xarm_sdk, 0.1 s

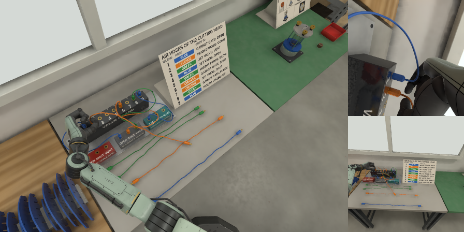R 896 221 133, 50 -76 -41, 85 53 6, 3, tips 22 40 130, 24 71 131, 8 52 86, -13 49 77. Base. Camera 384 187 948, 36 -30 -88, -52 -85 7
arm.set_servo_cartesian([896.2, 220.6, 132.5, 171.3, 65.7, 114.1])
arm.set_gripper_position(23)
arm.move_thumb(22.0, 39.5, 129.6)
arm.move_index(24.3, 71.2, 130.8)
arm.move_middle(7.7, 52.1, 86.4)
arm.move_ring(-13.2, 48.9, 77.4)
base.move(0.0, 0.0, 0.0)

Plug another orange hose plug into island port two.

arm.set_servo_cartesian([888.1, 229.9, 161.7, 170.6, 65.7, 112.4])
arm.set_gripper_position(80)
arm.move_thumb(22.1, 34.7, 128.7)
arm.move_index(23.6, 78.4, 130.1)
arm.move_middle(7.9, 51.8, 88.3)
arm.move_ring(-13.2, 48.4, 78.9)
